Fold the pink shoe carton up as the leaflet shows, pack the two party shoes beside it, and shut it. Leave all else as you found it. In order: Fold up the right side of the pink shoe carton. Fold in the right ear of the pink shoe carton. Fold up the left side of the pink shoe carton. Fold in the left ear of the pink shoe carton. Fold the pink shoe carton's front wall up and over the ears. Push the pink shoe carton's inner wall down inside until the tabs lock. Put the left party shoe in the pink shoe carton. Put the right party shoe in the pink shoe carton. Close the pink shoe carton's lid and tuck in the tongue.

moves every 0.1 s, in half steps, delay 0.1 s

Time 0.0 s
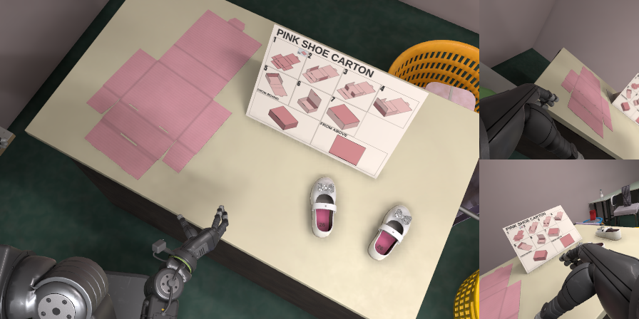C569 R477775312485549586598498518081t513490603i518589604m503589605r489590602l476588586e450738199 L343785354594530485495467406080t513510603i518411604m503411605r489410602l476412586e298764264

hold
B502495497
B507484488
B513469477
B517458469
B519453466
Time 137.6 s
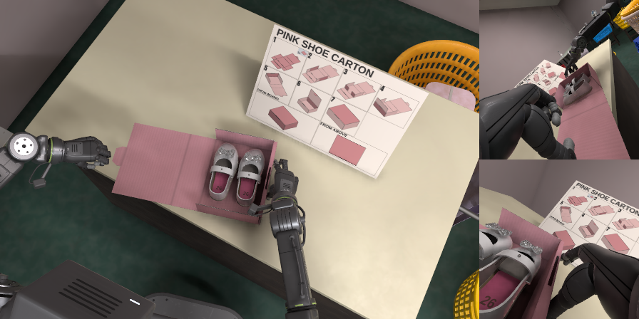C569 R523809345483593534528472592081t512489603i520589604m505590606r492534556l482533550e533769234 L414783348537593506408538487014t513494594i517471575m505463562r492466556l482467550e341737281

Li500501492
Li500499494
Rt501501500 Li501498495
Li500498496
L502498497i500498496
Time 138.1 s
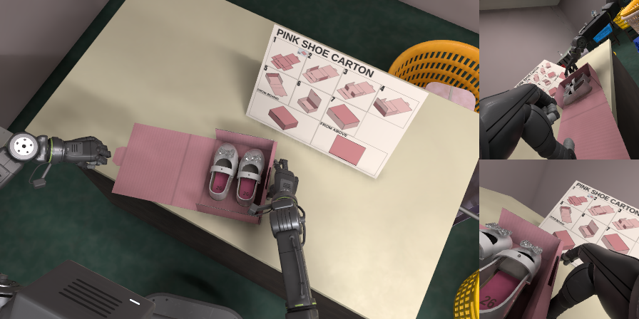C569 R523809345483593534528472592081t513489603i520589604m505590606r492534556l482533550e533769234 L414783348537593506408538487014t513494594i517472562m505463562r492466556l482467550e341737281

Li500497496
Rt501500500 Li501497496
Rt501499499 Li501497496
Rt501498499 Li501497497
Rt501496498 Li500497497
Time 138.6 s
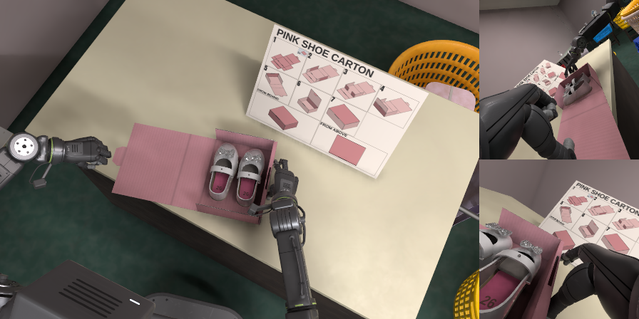C569 R523809345483593534528472592081t513489602i520589604m505590606r492534556l482533550e533769234 L414783348537593506408538487016t513494594i517467555m505463562r492466556l482467550e341737281

R502496497 L499504497
R506474492t501498499 L499526497
R509450487502502501500 L498554496500502500500
R508436479507512505500t500502502i500501500 L499574497
R506436470514520507500t499503503 L499584497
R501440464519528511500 L499586497e532540503
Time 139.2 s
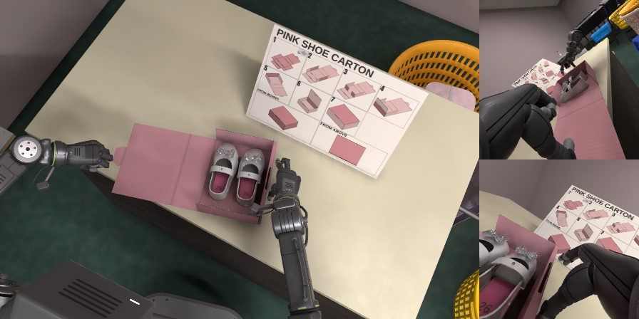C569 R524801343482592536532471590081t513488602i520589604m505590606r492534556l482533550e533769230 L414792348538593505408538488017t513494594i517465554m505463562r492466556l482467550e345743281

R497448462521530512500 L499586497e534538504
R491464464516534509500e418524457 L501582496e537536503
R486482468509534504500e418518470 L503578495e539536503
R488502479503526502500e441512483 L506568495
R492516487500514500500e474504492 L508556496
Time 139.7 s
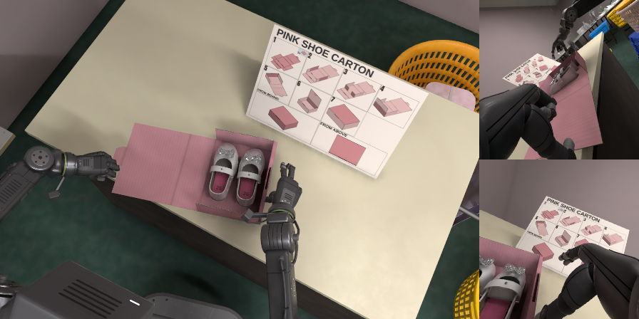C569 R523793337486586549550464578081t513490603i520589604m505590606r492534556l482533550e521773222 L414809347538592505408538488017t513494594i517465554m505463562r492466556l482467550e351750281

R499524494 L509540497
R499526497 L512528496
R501520498
hold
hold
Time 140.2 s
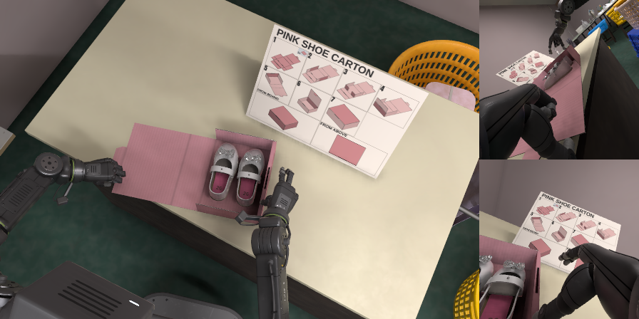C569 R522796335488586549555464575081t517490603i520589604m505590606r492534556l482533550e518774221 L416817347537593505408538488017t513494594i517465554m505463562r492466556l482467550e357754282

Rt494500500
Rt493500500
Rt492500499
Rt491500499
Rt490500499
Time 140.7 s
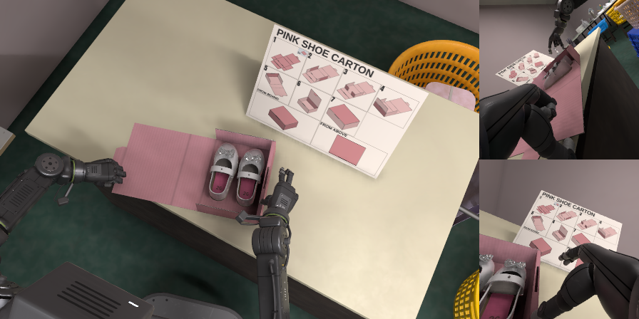C569 R522796335487586549555465576081t517490604i520589604m505590606r492534556l482533550e519774221 L416818347537593505408538488017t513494594i517465554m505463562r492466556l482467550e357754282

L501500498500502500500
Rt492499499
Rt489499498 L503500499
Rt491498498 L510500500
R504514498 L518500498
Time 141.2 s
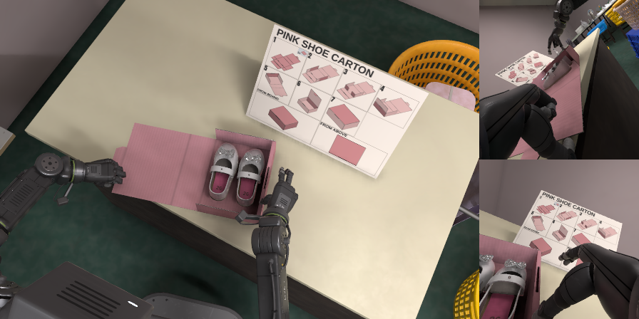C569 R522796336488586549556465576081t516490603i520589604m505590606r492534556l482533550e518774221 L416818347537593505408538488017t513494594i517465554m505463562r492466556l482467550e357754282

L521500495
Rt494497498 L518498495
Rt492497497 L512498496
Rt496496497 L512498496
Rt495495497 L511496498
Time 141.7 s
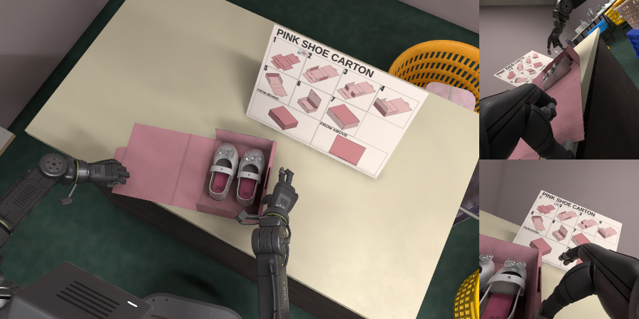C569 R522796336488587549556465576081t514492603i520589604m505590606r492534556l482533550e518774221 L418818346537593505408537488019t512496594i517465554m505463562r492466556l482467550e357754282

L511494498
Rt499494498 L509492497
Rt495494498 L508488498
Rt496494498 L507482497
Rt493495498 L507474497
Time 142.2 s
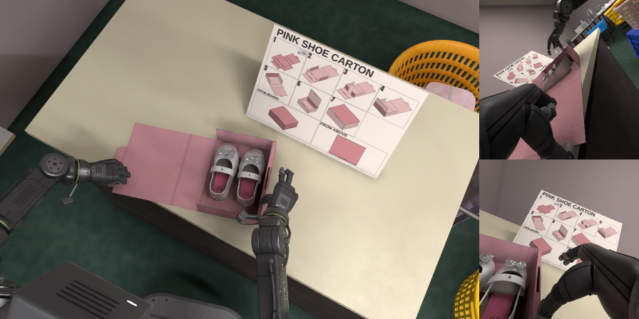C569 R522796336488586549556465576081t517490602i520589604m505590606r492534556l482533550e518774221 L419817346537593505408537489020t511497595i517465554m505463562r492466556l482467550e357754282

L509468497
L512462496
L513460495
Rt493495497 L516458494
Rt493495497 L518458495
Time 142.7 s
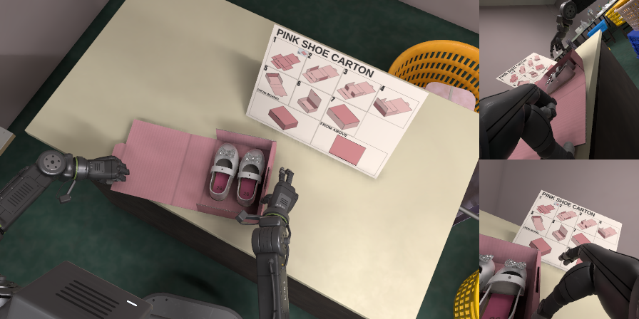C569 R522796336488586549556465576081t517489603i520589604m505590606r492534556l482533550e519774221 L420810346537593505408537489020t511497595i517465554m505463562r492466556l482467550e354752282

L522456496
Rt493495498 L523454494499498497500
L527452492499500494500e486484503
Rt493496498 L530452492500500490500e487488501
Rt495496498 L531450490501500488500
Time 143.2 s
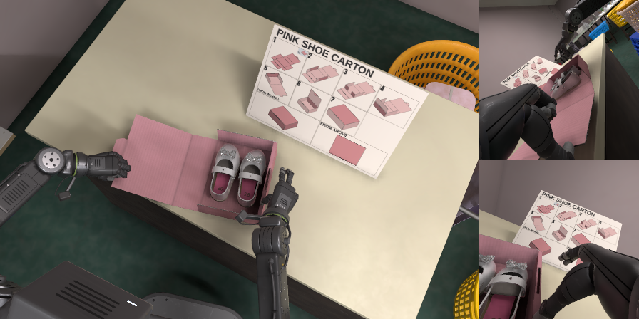C569 R522796336488586549556465576081t515489603i520589604m505590606r492534556l482533550e519774221 L423801345537593505408538488020t510497595i517465554m505463562r492466556l482467550e350748282

L534452490503500482500
L537452489503500478500
L540452489502500472500
L544452486502500470500
L549454485503500468500
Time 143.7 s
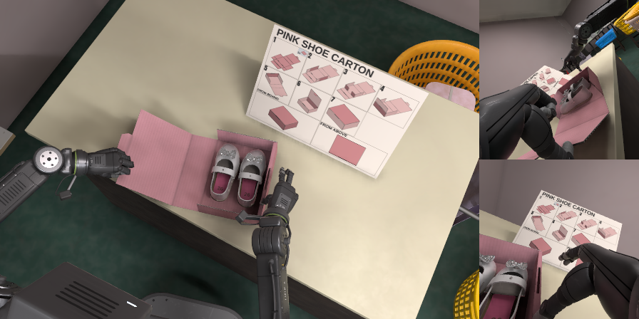C569 R522796335488586549555465576081t515489603i520589604m505590606r492534556l482533550e519774221 L428790344547588507413548489020t510496594i517465554m505463562r492466556l482467550e348747281

Rt494496497 L554454486502500465500
L562456485503500463500
L570458483502500465500
Rt494496497 L577456483503500471500e537534492
Rt494498498 L585460479504500476500e539530500
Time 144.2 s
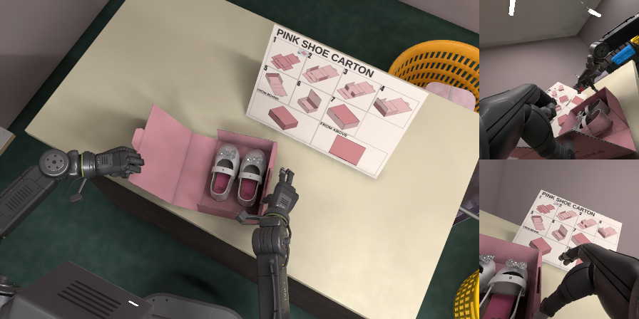C569 R522796336488586549556465575081t516489602i520589604m505590606r492534556l482533550e518774221 L442779341568573509428568491018t512494594i517465554m505463562r492466556l482467550e354755277

L595470476503500482500e543528508
Rt494497498 L604480473
L611496470500500493500
L614512469
L615528471
